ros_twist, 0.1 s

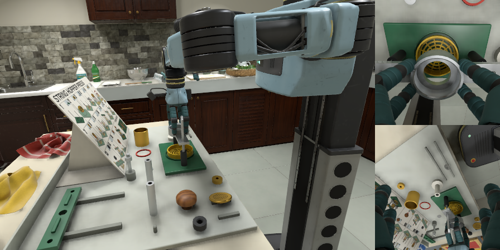R 377 -294 251, 9 24 -97, -94 35 0, 112, tips 18 -66 131, 19 66 131, -19 66 131, -19 -66 131. L 405 -5 127, 0 0 -100, 17 -99 0, 51, tips 19 33 130, 19 -34 131, -19 -35 131, -19 34 131. Base. Camera 398 680 377, -3 -94 -34, -100 5 -4

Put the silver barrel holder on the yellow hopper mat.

right_twist: {linear: {x: 0.000, y: 0.000, z: 0.000}, angular: {x: 0.00, y: 0.00, z: 0.00}}
right_gripper: {position: 0.112}
right_thumb: {thumb_x: 0.000, thumb_y: 0.000, thumb_z: 0.000}
right_index: {index_x: 0.000, index_y: 0.000, index_z: 0.000}
right_middle: {middle_x: 0.000, middle_y: 0.000, middle_z: 0.000}
right_ring: {ring_x: 0.000, ring_y: 0.000, ring_z: 0.000}
left_twist: {linear: {x: 0.001, y: 0.000, z: -0.030}, angular: {x: 0.00, y: 0.00, z: 0.00}}
left_gripper: {position: 0.036}
left_thumb: {thumb_x: 0.000, thumb_y: 0.000, thumb_z: 0.000}
left_index: {index_x: 0.000, index_y: 0.000, index_z: 0.000}
left_middle: {middle_x: 0.000, middle_y: 0.000, middle_z: 0.000}
left_ring: {ring_x: 0.000, ring_y: 0.000, ring_z: 0.000}
cmd_vel: {linear: {x: 0.000, y: 0.000}, angular: {z: 0.00}}
